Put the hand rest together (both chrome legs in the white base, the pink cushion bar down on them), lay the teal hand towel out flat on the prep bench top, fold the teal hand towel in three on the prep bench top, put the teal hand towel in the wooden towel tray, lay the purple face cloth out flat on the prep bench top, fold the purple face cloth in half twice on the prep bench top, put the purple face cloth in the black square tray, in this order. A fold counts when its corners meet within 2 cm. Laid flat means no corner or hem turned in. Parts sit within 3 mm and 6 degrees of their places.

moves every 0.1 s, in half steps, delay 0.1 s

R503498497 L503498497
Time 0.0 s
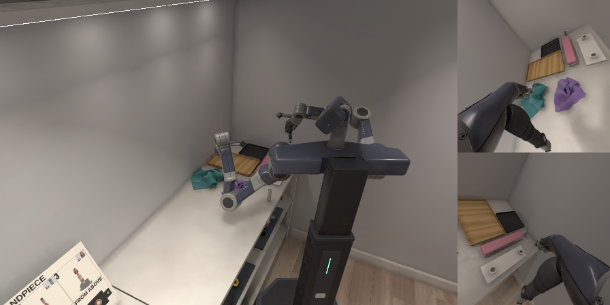C530 R594708654500600500500500600096t515488623i521606624m504606625r487607622l472604602e671657610 L500727607500600500500500400096t515512623i521394624m504394625r487393622l472396602e509742546

Re500514506
Re499532514
Re498544518 L501498499
Re498542515
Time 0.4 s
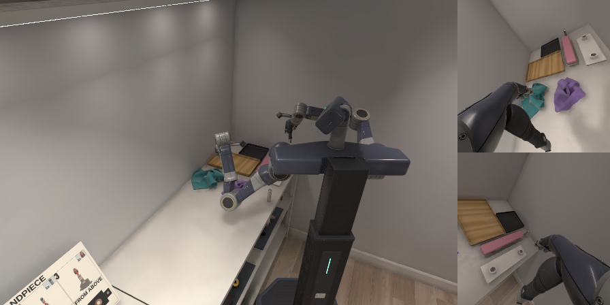C530 R594708654500600500500500600096t515488623i521606624m504606625r487607622l472604602e672660611 L500727607500600500500500400096t515512623i521394624m504394625r487393622l472396602e509742546

hold
hold
hold
B501499503
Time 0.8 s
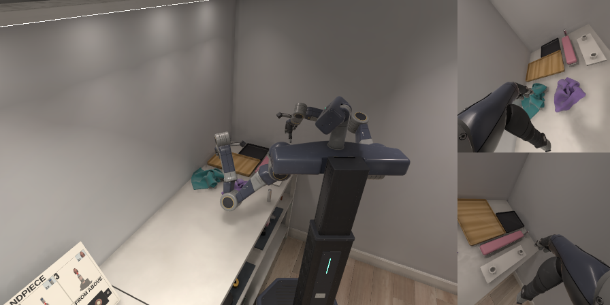C530 R594708654500600500500500600096t515488623i521606624m504606625r487607622l472604602e671666613 L500727607500600500500500400096t515512623i521394624m504394625r487393622l472396602e509742546

B506494511
B514486524
B521478538
B528472550
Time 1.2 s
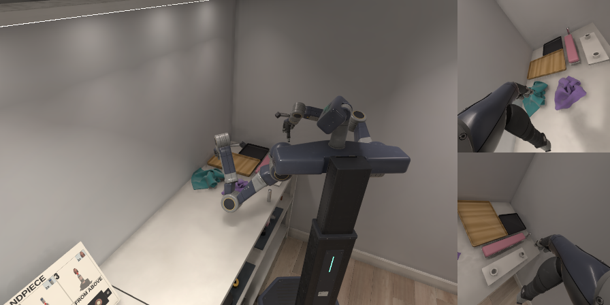C530 R590708656501600500494500600096t515488623i521606624m504606625r487607622l472604602e671666618 L499727604501600500506500400096t515512623i521394624m504394625r487393622l472396602e511742545

B533468559
B537464567
B540462571
B542461573
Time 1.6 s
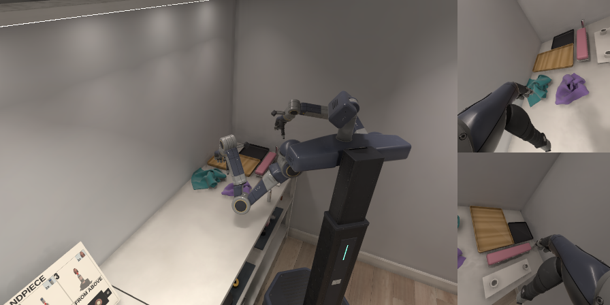C530 R580708666500600500476500597096t515488623i521606624m504606625r487607622l472604602e667666641 L501727598500600500524500403096t515512623i521394624m504394625r487393622l472396602e521742541

B541462572
B538464568
B534467562
B530471554
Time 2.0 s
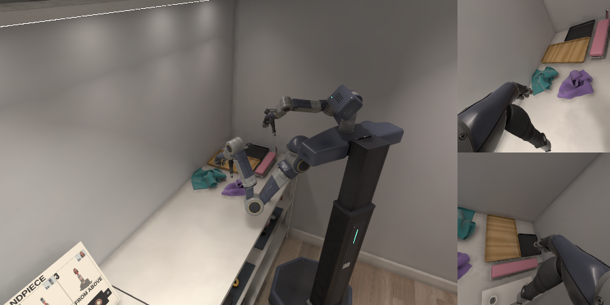C530 R566708674500600500455500589096t515488623i521606624m504606625r487607622l472604602e655666668 L503727590500600500545500411096t515512623i521394624m504394625r487393622l472396602e536742539

B524477543
B516483530
B508491516
hold
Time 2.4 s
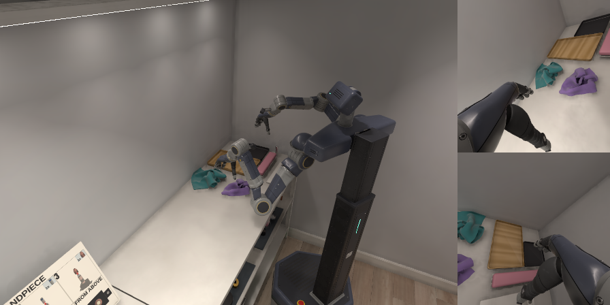C530 R557708676500600500445500583096t515488623i521606624m504606625r487607622l472604602e645665683 L504727586500600500555500416096t515512623i521394624m504394625r487393622l472396602e544742539

hold
hold
hold
hold
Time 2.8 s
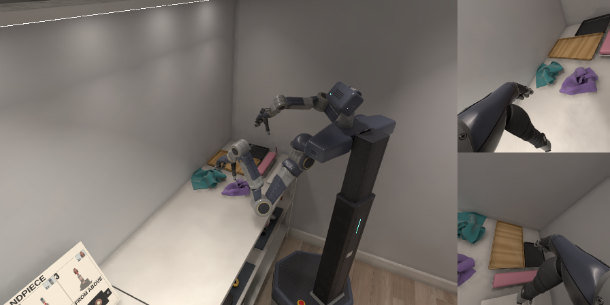C530 R557708675500600500445500583096t515488623i521606624m504606625r487607622l472604602e644665684 L504727584500600501555500417096t515512623i521394624m504394625r487393622l472396602e545742539

hold
hold
hold
R503498497
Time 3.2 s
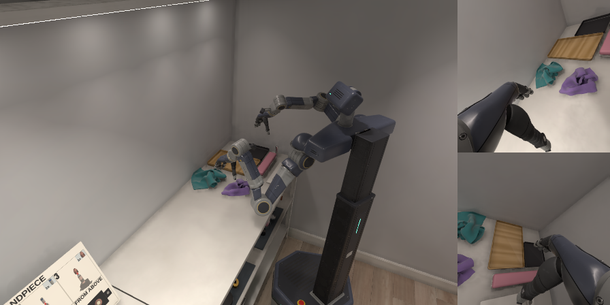C530 R557708676500600500445500583096t515488623i521606624m504606625r487607622l472604602e644666684 L504727585500600500555500417096t515512623i521394624m504394625r487393622l472396602e545742539

R501500499499500501500
R499504496497500503500
R495510488491498505500
R490514480485496508500e501508504
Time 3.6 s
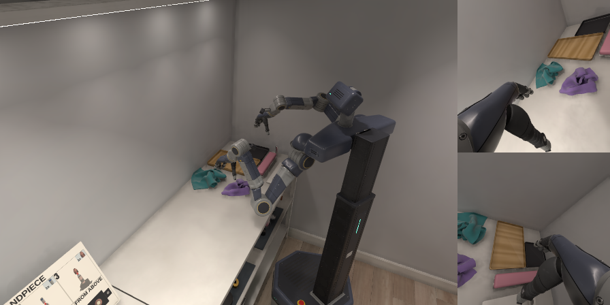C530 R556709675499600498445501583096t515488623i521606624m504606625r487607622l472604602e644666684 L504727585500600500555500417096t515512623i521394624m504394625r487393622l472396602e545742539

R484518474481498512500 L503498500
R480522466477498513500e503512506
R477524456471496516500e504514507
R474522451465498521500e505520509
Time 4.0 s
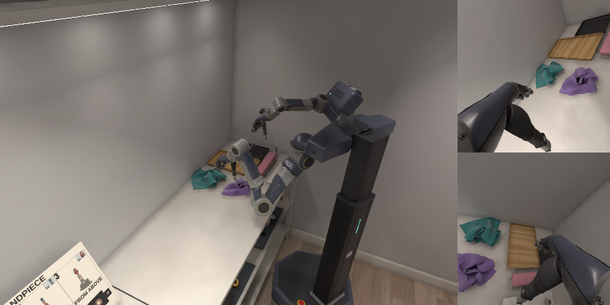C530 R551713668491598482442509581096t515488623i521606624m504606625r487607622l472604602e645668685 L504727585500600500555500417096t515512623i521394624m504394625r487393622l472396602e545742539

R473518443458500522500e507524510
R473514438454502523500e507528510
R472506433449504524500e507530510
R471496432442506525500e509532510
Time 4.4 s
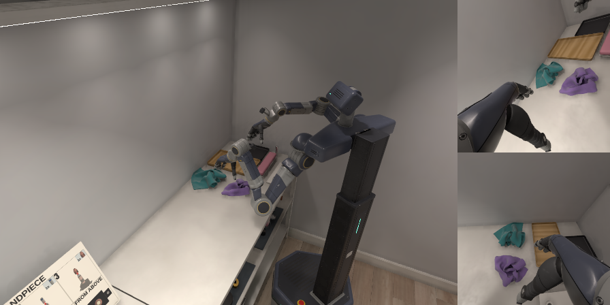C530 R544717653475584452440525576096t515488623i521606624m504606625r487607622l472604602e646673687 L504727585500600500555500417096t515512623i521394624m504394625r487393622l472396602e545742539

R471484435435508526500e511534512
R473474441429512526500e511538512
R476460452425516527500e512538511
R479450465421520526500e515542511
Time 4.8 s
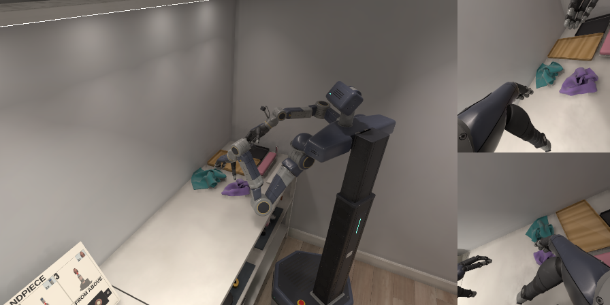C530 R536711638457544421437548561096t515488623i521606624m504606625r487607622l472604602e648680690 L504727585500600500555500417096t515512623i521394624m504394625r487393622l472396602e545742539

R481440482417524524500e514544509
R483434502414526524500e517544509
R487434525410530522500
R494432544401532519500
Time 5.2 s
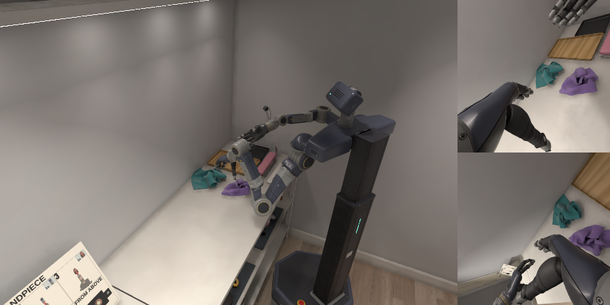C530 R530695636439481423436568535096t515488623i521606624m504606625r487607622l472604602e652689692 L504727585500600500555500417096t515512623i521394624m504394625r487393622l472396602e545742539

R502424550383530517500
R509422554363524513500e500552494
R512436562351518508500
R518466570345516505500e494558487
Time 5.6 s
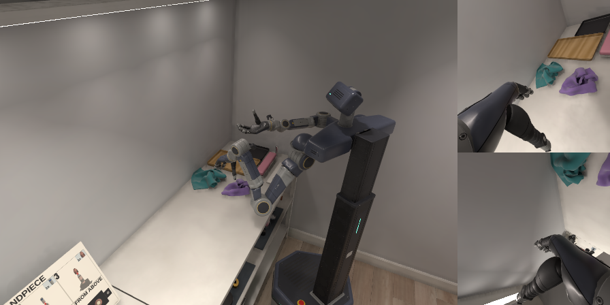C530 R530677651433428486430569479096t515488623i521606624m504606625r487607622l472604602e654698692 L504727585500600500555500417096t515512623i521394624m504394625r487393622l472396602e545742539

R523504576347516504500e492552485
R527540572351518502500e494550484
R531568561357518500500e495548483
R535588541364520496500e495544483
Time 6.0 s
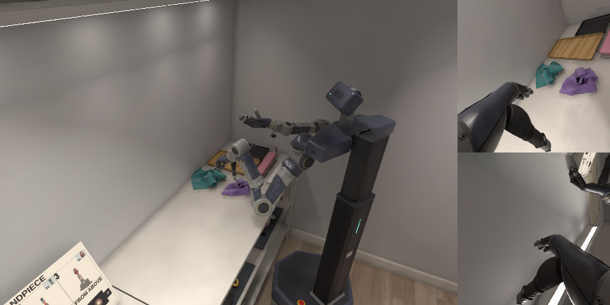C530 R534682670438462568423512437096t515488623i521606624m504606625r487607622l472604602e653709690 L504727585500600500555500417096t515512623i521394624m504394625r487393622l472396602e545742539

R539604519373522494500e495542483
R544610498382526491500e497538481
R551608481390528489500e497534481
R556602466400528485500e498532483
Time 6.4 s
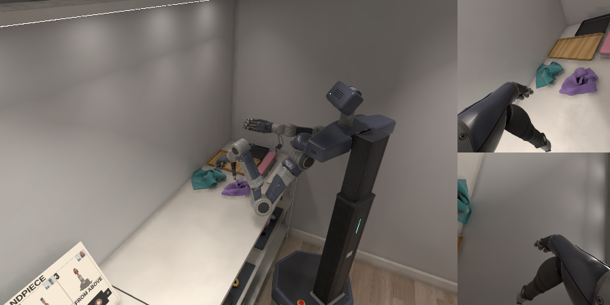C530 R544709674452541578413465465096t515488623i521606624m504606625r487607622l472604602e653719686 L504727585500600500555500417096t515512623i521394624m504394625r487393622l472396602e545742539

R557594456410528481500e497530484
R561580451422528482500e498526486
R561568448433526480500e499522487
R558556451443524479500e498520486
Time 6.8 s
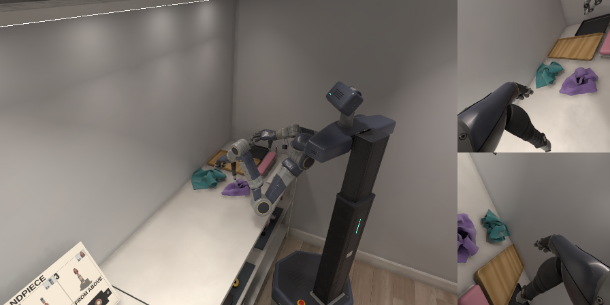C530 R557731663474587542406468508096t515488623i521606624m504606625r487607622l472604602e653726682 L504727585500600500555500417096t515512623i521394624m504394625r487393622l472396602e545742539

R553544452452522479500e499516487
R550536457460518480500
R543528464468514483500e498512491
R535520471477512486500
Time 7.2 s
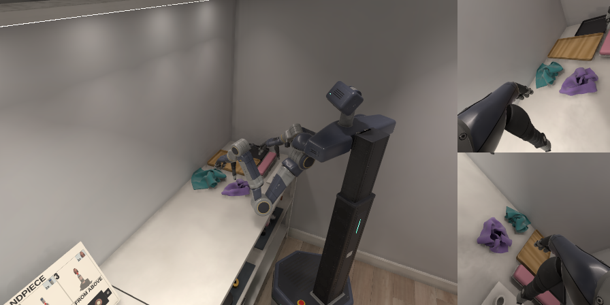C530 R569742651493599511406489531096t515488623i521606624m504606625r487607622l472604602e653731679 L504727585500600500555500417096t515512623i521394624m504394625r487393622l472396602e545742539

R528512480485510489500
R518506487490506492500
R509502492494502497500e500496503
hold
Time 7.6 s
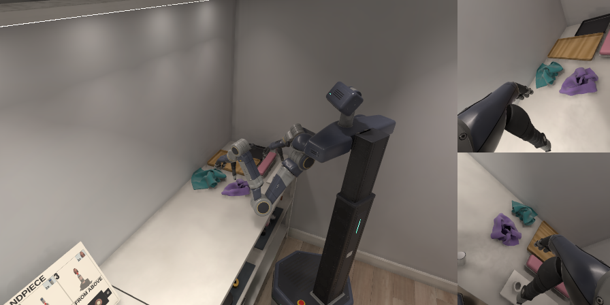C530 R574744647500600500407500537096t515488623i521606624m504606625r487607622l472604602e653733678 L504727585500600500555500417096t515512623i521394624m504394625r487393622l472396602e545742539

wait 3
R503498500
R506498500
hold
hold
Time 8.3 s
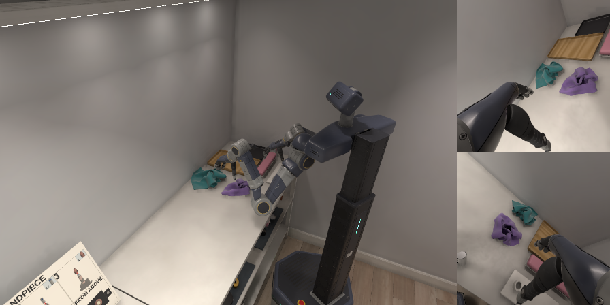C530 R574744647500600500407500537096t515488623i521606624m504606625r487607622l472604602e653732678 L504727585500600500555500417096t515512623i521394624m504394625r487393622l472396602e545742539

hold
R501500489t500508501i500492501m500492500r500492500l500494503
R498504477t500511501i500488501m500488500r500488500l500491505
R496508460t500512501i500487501m500488500r500488500
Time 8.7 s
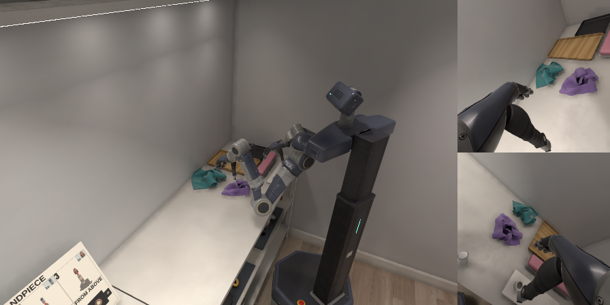C530 R574744645500600500407500537094t515492624i521600625m504602625r488602622l472601604e653732678 L504727585500600500555500417096t515512623i521394624m504394625r487393622l472396602e545742539

R493512444t500512500i500489500m500488500r500488500l501494503
R491516430t500503500i500499500m500499500r500494500l501494502
R490520420t500513500i500494500m500497500r500494500l501493502
R491520419t500504500i500498500m500497500l500499501
